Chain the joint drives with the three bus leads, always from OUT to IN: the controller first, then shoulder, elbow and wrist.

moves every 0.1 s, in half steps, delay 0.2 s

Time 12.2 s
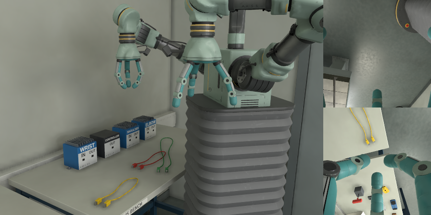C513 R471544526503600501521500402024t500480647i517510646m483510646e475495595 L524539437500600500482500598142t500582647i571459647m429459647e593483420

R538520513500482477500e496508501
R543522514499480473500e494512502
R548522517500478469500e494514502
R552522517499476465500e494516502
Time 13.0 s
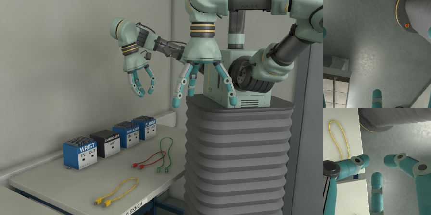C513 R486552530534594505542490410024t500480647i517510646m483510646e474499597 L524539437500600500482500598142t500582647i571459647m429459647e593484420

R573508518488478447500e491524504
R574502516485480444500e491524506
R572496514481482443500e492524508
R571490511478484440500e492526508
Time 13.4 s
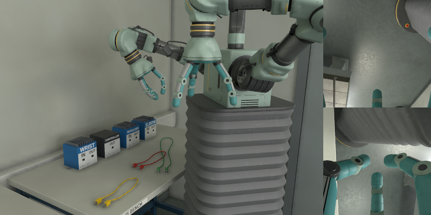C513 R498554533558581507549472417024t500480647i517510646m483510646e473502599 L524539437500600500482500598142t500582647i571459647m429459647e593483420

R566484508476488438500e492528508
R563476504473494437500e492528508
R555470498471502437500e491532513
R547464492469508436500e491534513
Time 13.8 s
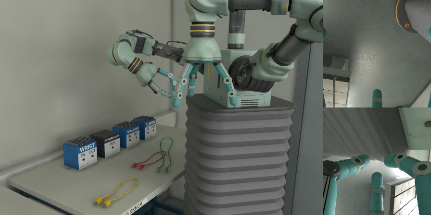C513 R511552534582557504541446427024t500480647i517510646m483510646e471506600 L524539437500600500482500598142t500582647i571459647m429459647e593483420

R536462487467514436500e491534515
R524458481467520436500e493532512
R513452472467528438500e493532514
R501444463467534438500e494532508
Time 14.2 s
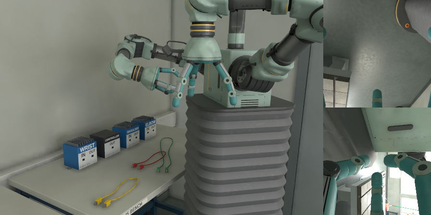C513 R519545531597523493513423438024t500480647i517510646m483510646e470511603 L524539437500600500482500598142t500582647i571459647m429459647e593483420

R488438455468538440500e494534508
R473438453468544442500e494538508
R458442451471548444500e494538510
R443450449476554446500e495536505
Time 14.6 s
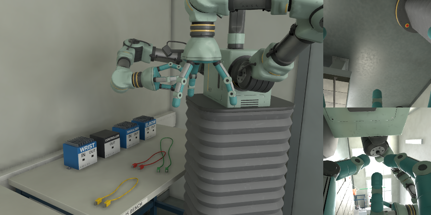C513 R518535524595484473473415455024t500480647i517510646m483510646e469515604 L524539437500600500482500598142t500582647i571459647m429459647e593484420

R431460448483558449500e496538507
R419474449487560452500e496538509
R409490453492562454500e497534505
R402506455497564457500e498532507
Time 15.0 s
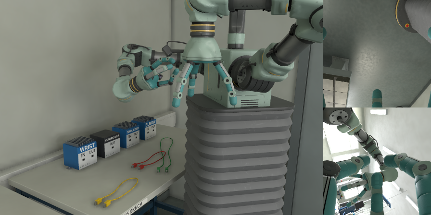C513 R508526514573452451438424481024t500480647i517510646m483510646e468521606 L524539437500600500482500598142t500582647i571459647m429459647e593484420

R396524459506566459500e498534509
R393540464511566462500e498534509 Le494496500
R394556472518564464500e498534509
R396572480523562467500e500532506
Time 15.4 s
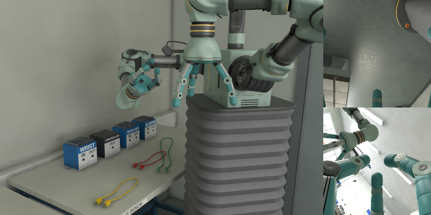C513 R489527505536438430419442509024t500480647i517510646m483510646e468527607 L524539437500600500482500598142t500582647i571459647m429459647e593484420

R399586487529560470500e501532510
R407596493534556471500e501528504
R416608501536552472500
R425616507539548473500
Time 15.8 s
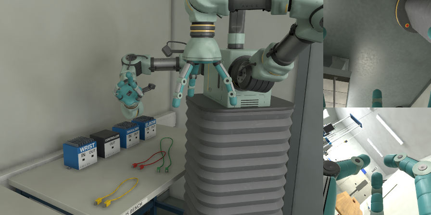C513 R470540501497445416417455533024t500480647i517510646m483510646e468533609 L524539437500600500482500598142t500582647i571459647m429459647e593483421

R436622515543544474500
R447626520545540474500
R458628528545534476500
R469628533543530476500e502524508
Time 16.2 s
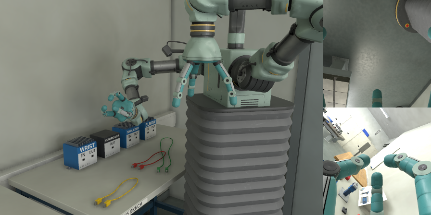C513 R456561501466468412421458546024t500480647i517510646m483510646e468538610 L524539437500600500482500598142t500582647i571459647m429459647e593483420

R478624537543526476500e503524510
R490620540543522476500e503524505
R496614542542520477500e503520503
R503608543540516479500e502516501
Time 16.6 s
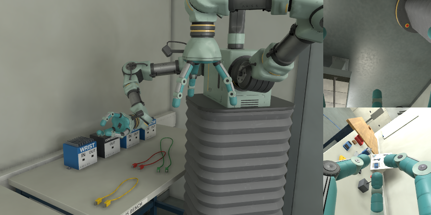C513 R450584507448497415424457548024t500480647i517510646m483510646e468542611 L524539437500600500482500598142t500582647i571459647m429459647e593483421

R509602543538512480500e503518503
R515594544536510480500e502514501
R519584543534508481500e503514503
R521576540530506482500e502510499
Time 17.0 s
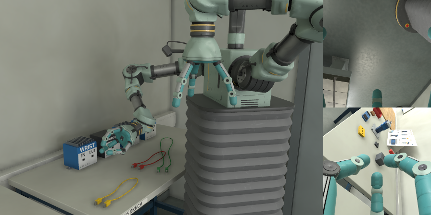C513 R450604514442523422422456545024t500480647i517510646m483510646e469545612 L524539437500600500482500598142t500582647i571459647m429459647e593483421

R522568538527504483500e502510499
R524560535523504486500e502510499
R523550531521502486500e502510501
R520540528518502489500
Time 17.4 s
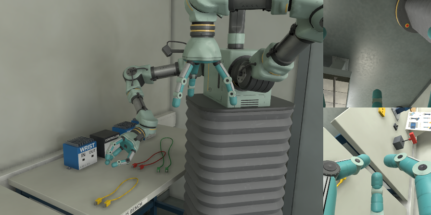C513 R453618521442543430419456540024t500480647i517510646m483510646e469548613 L524539437500600500482500598142t500582647i571459647m429459647e593483421

R516532523514502490500
R515526519511502493500
R512516513507502494500
R508510508505500497500
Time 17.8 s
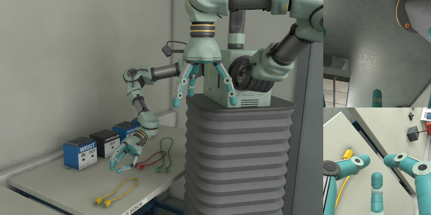C513 R456626525445553436417458537024t500480647i517510646m483510646e470549613 L524539437500600500482500598142t500582647i571459647m429459647e593483421

R503502505
hold
hold
hold
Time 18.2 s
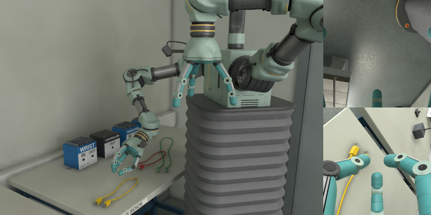C513 R457628526446556438416459535024t500480647i517510646m483510646e470549612 L524539437500600500482500598142t500582647i571459647m429459647e593483421

hold
hold
hold
R502498499
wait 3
R498514492
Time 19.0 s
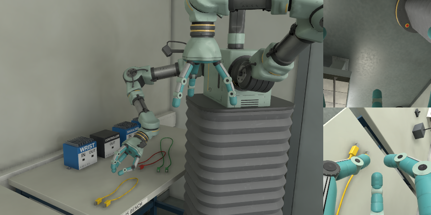C513 R457628526446556438416458535024t500480647i517510646m483510646e470549612 L524539437500600500482500598142t500582647i571459647m429459647e593483421

R492532486
R488552478
R484560477
R483562475
R483562475
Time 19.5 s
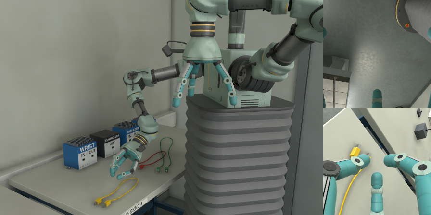C513 R456632524446556438416458536024t500480647i517510646m483510646e470553610 L524539437500600500482500598142t500582647i571459647m429459647e593483421

R486564477e525574485
R486562479498502501500e529576492
R488556485
R491544488
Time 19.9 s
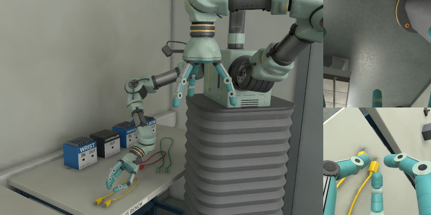C513 R453644519446556438416458535024t500480647i517510646m483510646e473562606 L524539437500600500482500598142t500582647i571459647m429459647e593483421

R496530493
R499520496
hold
R501502502
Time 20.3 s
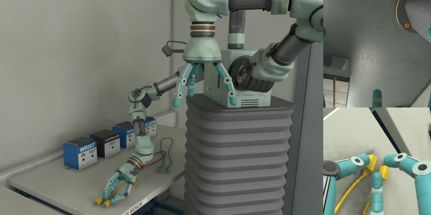C513 R451652516445556438417459536024t500480647i517510646m483510646e477572604 L524539437500600500482500598142t500582647i571459647m429459647e593483421

hold
hold
R501498502t500506500i496498500m504498500
R501500502
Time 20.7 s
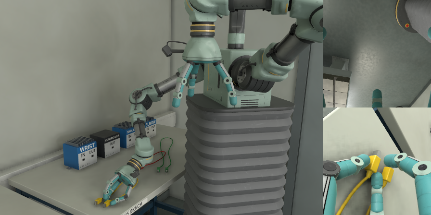C513 R451654516445556438417459536024t500480647i517510646m483510646e478573604 L524539437500600500482500598142t500582647i571459647m429459647e593483421

Rt500506500i496498500m504498500
R502500501t500500499i496498500m499500500
R502500501i496498500
Ri496498500
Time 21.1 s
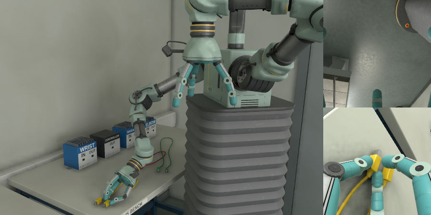C513 R450654516445556438417459537016t500485647i514508646m485509647e478573604 L524539437500600500482500598142t500582647i571459647m429459647e593483421

Rt500505498i495497497m506496497
Rt500514494i485491490m518489490
Rt500522488i476486481m527484481
R502494501t500523486i478487481m528482478
